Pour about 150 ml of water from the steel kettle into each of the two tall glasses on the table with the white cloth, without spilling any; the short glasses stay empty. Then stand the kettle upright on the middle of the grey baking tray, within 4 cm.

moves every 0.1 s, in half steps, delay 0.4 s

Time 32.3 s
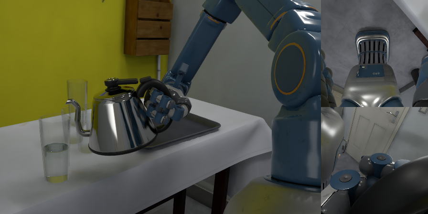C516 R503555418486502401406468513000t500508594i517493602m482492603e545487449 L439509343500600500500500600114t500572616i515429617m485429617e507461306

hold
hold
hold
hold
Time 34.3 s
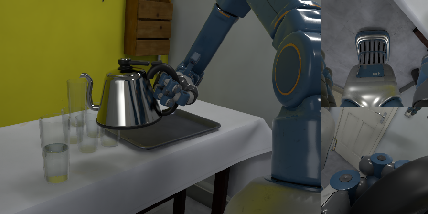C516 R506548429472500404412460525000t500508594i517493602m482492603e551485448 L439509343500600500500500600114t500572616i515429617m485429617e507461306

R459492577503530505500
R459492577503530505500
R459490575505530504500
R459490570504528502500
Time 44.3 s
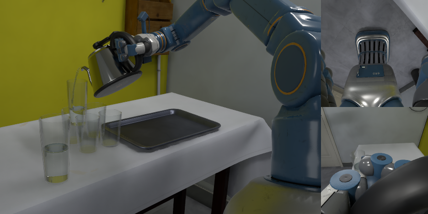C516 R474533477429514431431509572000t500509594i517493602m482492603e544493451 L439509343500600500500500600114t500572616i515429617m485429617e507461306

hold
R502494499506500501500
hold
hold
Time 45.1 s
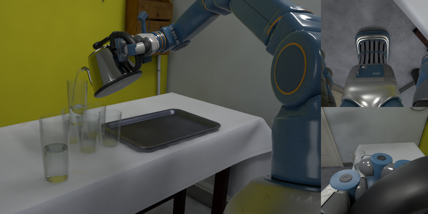C516 R474533477429514431431510572000t500509594i517493602m482492603e544493451 L439509343500600500500500600114t500572616i515429617m485429617e507461306

hold
hold
hold
R502494499506500501500
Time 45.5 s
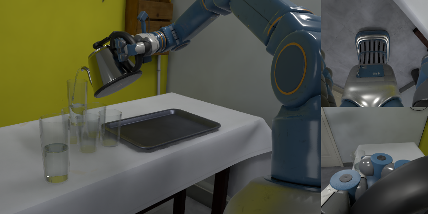C516 R474533477429514431431510572000t500509594i517493602m482492603e544493451 L439509343500600500500500600114t500572616i515429617m485429617e507461306

hold
hold
R502492499
hold
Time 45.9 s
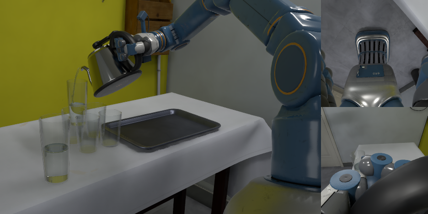C516 R474532477429514431431510572000t500509594i517493602m482492603e543493451 L439509343500600500500500600114t500572616i515429617m485429617e507461306

hold
hold
R503494500506500501500
hold
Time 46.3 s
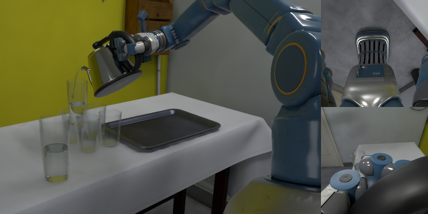C516 R474532477429514431431510572000t500509594i517493602m482492603e543493451 L439509343500600500500500600114t500572616i515429617m485429617e507461306

R502494499
hold
R503498498506500505500
R507502495509500509500
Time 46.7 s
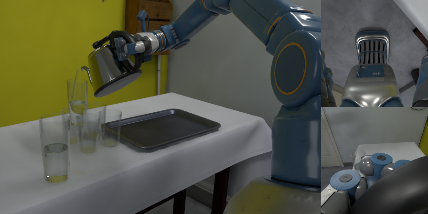C516 R474532477430515431431511572000t500509594i517493602m482492603e543493451 L439509343500600500500500600114t500572616i515429617m485429617e507461306

R508506494512500511500
R508508494515498514500
R510512493515498514500
R511516495514500517500
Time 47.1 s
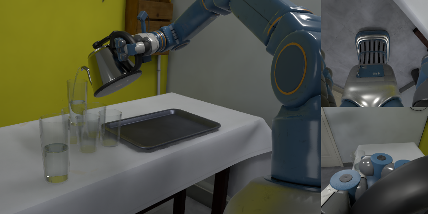C516 R474533477429514431431509572000t500509594i517493602m482492603e544493451 L439509343500600500500500600114t500572616i515429617m485429617e507461306

R511516495515500519500
R510518493517500517500
R508518494517498517500
R507516495514498517500
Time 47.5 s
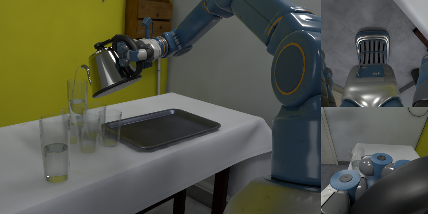C516 R476536476429512431430498572000t500509594i517493602m482492603e545493452 L439509343500600500500500600114t500572616i515429617m485429617e507461306

R505514497514500517500
R505512497515500514500
R505508497514500512500
R503504498510500510500
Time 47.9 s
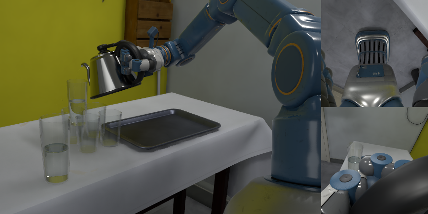C516 R477541475428508431431485571000t500509594i517493602m482492603e546496453 L439509343500600500500500600114t500572616i515429617m485429617e507461306

R502500499507500507500
hold
R502494499508500504500
hold
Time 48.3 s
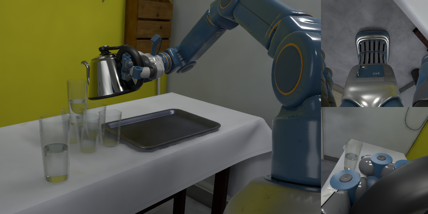C516 R478545474427506432433475570000t500509594i517494602m482492603e547498454 L439509343500600500500500600114t500572616i515429617m485429617e507461306

hold
hold
hold
hold
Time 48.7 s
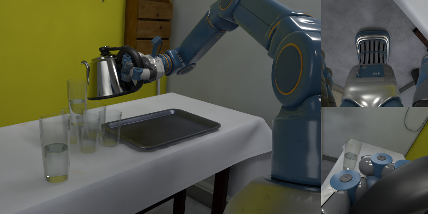C516 R478545474427505432433474570000t500509594i517494602m482492603e547499454 L439509343500600500500500600114t500572616i515429617m485429617e507461306

hold
hold
hold
hold
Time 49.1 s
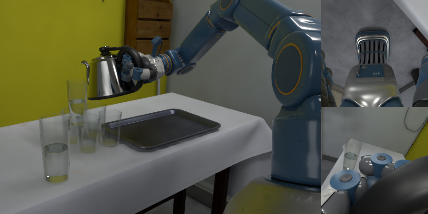C516 R478545474427506432433474570000t500509594i517494602m482492603e547499454 L439509343500600500500500600114t500572616i515429617m485429617e507461306

hold
hold
hold
R506494498508500504500
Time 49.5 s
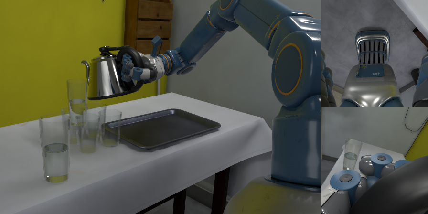C516 R478545474427506432433474570000t500509594i517494602m482492603e547499454 L439509343500600500500500600114t500572616i515429617m485429617e507461306

R514496495509502509500
R528500491511506512500
R541504489513510515500
R554506489514512517500
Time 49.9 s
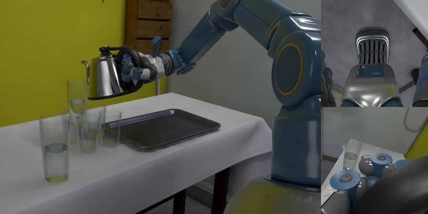C516 R478545474427506432433473570000t500509594i517494602m482492603e547499454 L439509343500600500500500600114t500572616i515429617m485429617e507461306

R563510495515514519500
R565512513517520517500
R567514529515522514500
R566518542512524511500
